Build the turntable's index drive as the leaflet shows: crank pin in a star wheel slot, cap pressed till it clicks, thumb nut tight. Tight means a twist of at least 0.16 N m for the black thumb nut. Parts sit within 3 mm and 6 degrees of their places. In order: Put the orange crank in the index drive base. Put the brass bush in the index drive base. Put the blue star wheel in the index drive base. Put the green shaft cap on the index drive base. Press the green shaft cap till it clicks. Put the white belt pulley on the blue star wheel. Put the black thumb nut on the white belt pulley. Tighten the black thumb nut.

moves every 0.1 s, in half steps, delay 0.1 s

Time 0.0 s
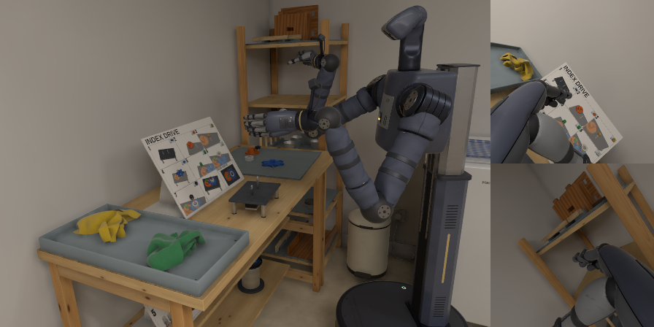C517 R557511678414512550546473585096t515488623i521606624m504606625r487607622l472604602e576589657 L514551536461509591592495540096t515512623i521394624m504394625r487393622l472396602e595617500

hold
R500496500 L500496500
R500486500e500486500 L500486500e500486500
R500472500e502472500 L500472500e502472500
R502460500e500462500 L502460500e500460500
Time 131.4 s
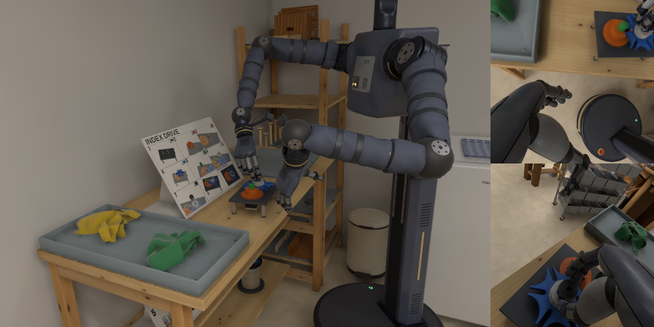C517 R508604551522597499496500400035t515522624i524572625m506572625r490541566l479539560e519500624 L538594484560564547577437488096t515512623i521394624m504394625r487393622l472396602e606564449

R500502498500394500500e497592456 Le500500500
R502502498502392500500e506592436
R504500498502392500500e514578414
R506500498502394500500
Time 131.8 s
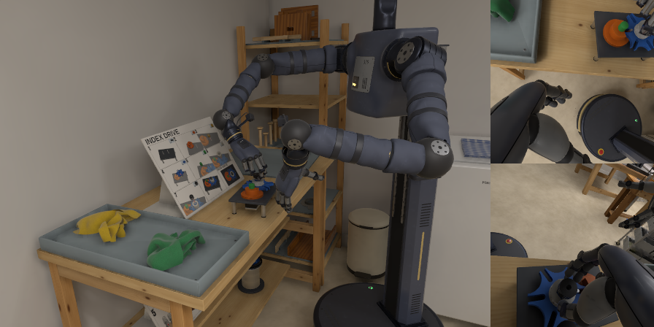C517 R507604551516598515568500426035t515522624i524572625m506572625r490541566l479539560e519518615 L538594484560564547577437488096t515512623i521394624m504394625r487393622l472396602e606564449

R506500496500392500500e529536395
R506498496500390500500e530536411
R508500498502392500500e528536435
R508500500502392500500e521530463
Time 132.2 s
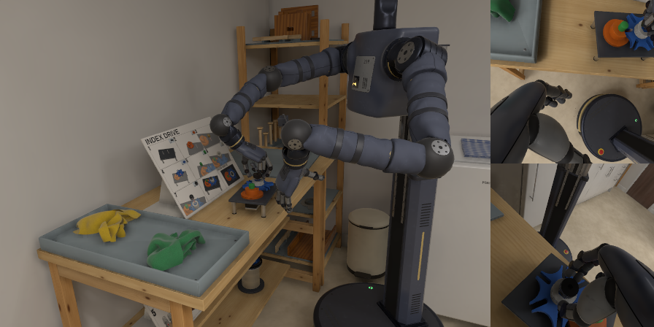C517 R507604551500598522600500499035t515522624i524572625m506572625r490541566l479539560e524528595 L538594484560564547577437488096t515512623i521394624m504394625r487393622l472396602e606564449

R506498502502392500500e512524486
R504498500500420500500
R502498498500464500500
R502500498500490500500
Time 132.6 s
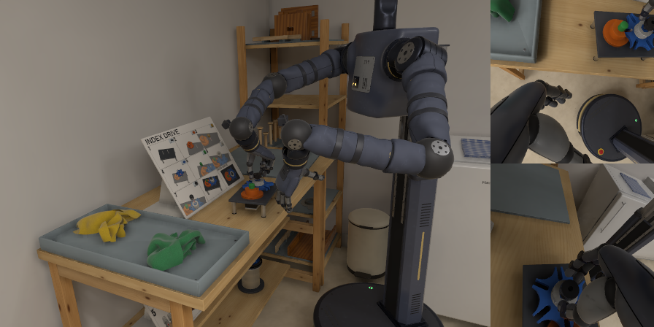C517 R508604551485597517576500565035t515522624i524572625m506572625r490541566l479539560e527533591 L538594484560564547577437488096t515512623i521394624m504394625r487393622l472396602e605564449

hold
Rt500501500
Rt500505500i500495500m501496500
hold
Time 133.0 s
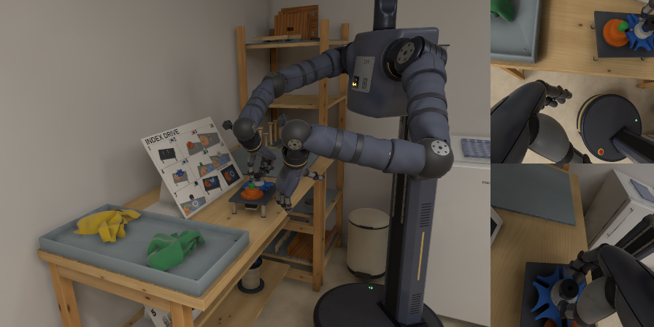C517 R508604551484597516573500569034t515522624i524572625m506572625r490541566l479539560e527532590 L538594484560564547577437488096t515512623i521394624m504394625r487393622l472396602e606564449

Rt500504500i500495500m500496500
Rt500504500i500495500m500495500
Rt500499500i500495500
Rt500501500i499499500m500499500
Rt501508498i499498499m500498499r500500498l500500499
